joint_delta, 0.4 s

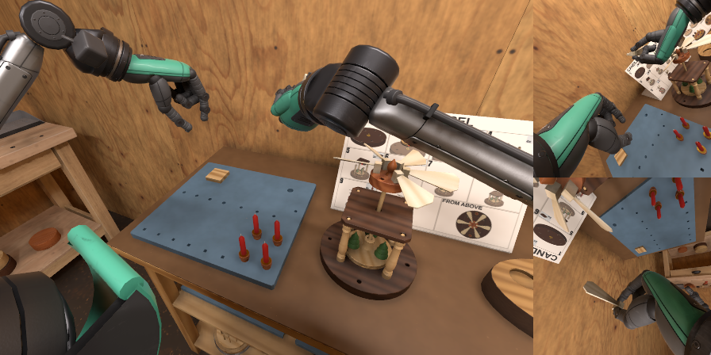R joints 88 -2 -72 93 32 -58 -103, 506 266 385, 82 51 25, -3 48 -88, 1, tips 16 35 124, 16 57 125, 7 45 63, -10 43 56, -22 42 51. L joints 144 113 -101 121 97 -78 -4, 375 427 335, 25 -7 -97, -93 26 -26, 10, tips 15 -29 124, 15 -65 125, 7 -43 74, -10 -40 66, -22 -39 59. Torso joints 287. Base. Head 36 32. Camera 108 53 508, 64 50 -58, 59 -80 -5

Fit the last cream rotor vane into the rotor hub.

R512505572459597479664499t502512496i501489496m500500500r500499500l501500500 L499501499500499501499501t500500500i500500500m500499500r500500500l500500500 B500500500
